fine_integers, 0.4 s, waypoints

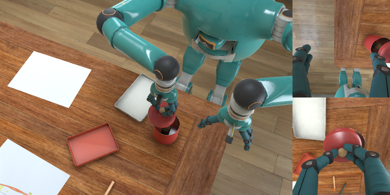R 538 -70 158, 0 0 -100, 0 100 0, 12, tips 0 -14 145, 12 13 147, -12 16 146. L 580 151 236, 0 0 -100, 0 -100 0, 126, tips 0 75 145, 12 -74 147, -12 -74 147. Camera 1010 75 1042, -47 -21 -86, -42 91 1
53816,-7048,15843,45,31402,-16,1165,0,-1434,14521,1151,1287,14663,-1151,1594,14632,57972,15070,23551,31408,17,-11,12610,0,7515,14544,1151,-7407,14654,-1152,-7407,14654

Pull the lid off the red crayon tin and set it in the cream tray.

50471,-14733,14441,39,31427,-20,0,0,-331,14118,1152,284,14363,-1152,794,14431,57966,15073,23536,31419,25,-3,12610,0,7515,14544,1151,-7407,14654,-1152,-7407,14653
